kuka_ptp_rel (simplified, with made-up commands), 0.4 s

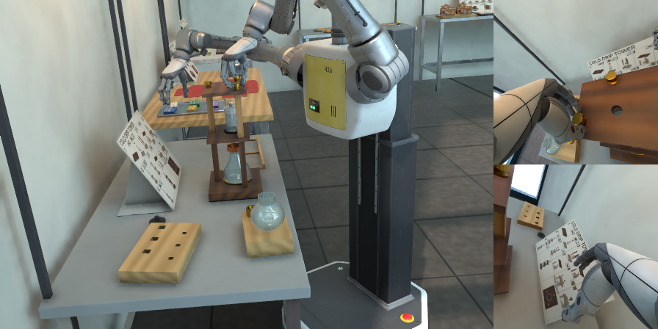R joints -34 88 49 124 99 -66 2, 442 -520 316, 0 0 -100, 92 39 0, 89, tips 10 -1 133, 26 104 135, 7 104 135, -11 44 71. L joints 152 22 -89 124 107 -69 134, 345 -182 407, 0 0 -100, -100 -9 0, 28, tips 15 -29 134, 26 -73 135, 7 -73 135, -11 -43 71. Torso joints 654. Base. Camera 1035 1279 727, -41 -84 -35, -89 46 -7

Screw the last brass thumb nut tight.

R: PTP_REL {A1 0.00, A2 0.00, A3 -0.04, A4 -0.07, A5 0.03, A6 0.02, A7 -0.07}
R: GRIP(88.9)
L: PTP_REL {A1 0.63, A2 -1.11, A3 -0.05, A4 -1.56, A5 2.60, A6 -1.49, A7 2.00}
L: GRIP(19.9)
L: SET_thumb({thumb_x 0.9, thumb_y -4.7, thumb_z -0.4})
L: SET_index({index_x 0.0, index_y 5.0, index_z 0.0})
L: SET_middle({middle_x 0.0, middle_y 4.6, middle_z -0.2})
